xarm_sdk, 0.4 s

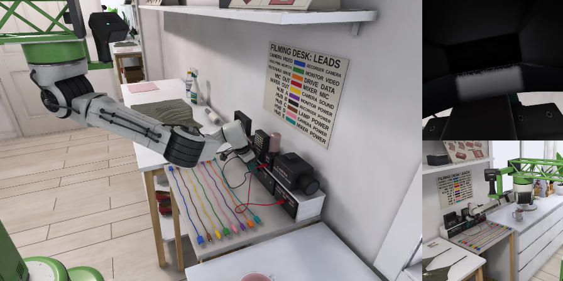R 953 -12 851, 42 0 -91, 0 -100 0, 22. Base. Camera 473 -799 1492, 30 82 -48, 94 -35 -1
arm.set_servo_cartesian([953.3, -11.8, 850.6, -179.8, -24.8, 0.1])
arm.set_gripper_position(197)
base.move(0.0, 0.0, 0.0)

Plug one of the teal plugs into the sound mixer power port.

arm.set_servo_cartesian([931.2, -12.9, 892.1, -179.8, -24.9, -2.8])
base.move(0.1, 0.0, 0.0)
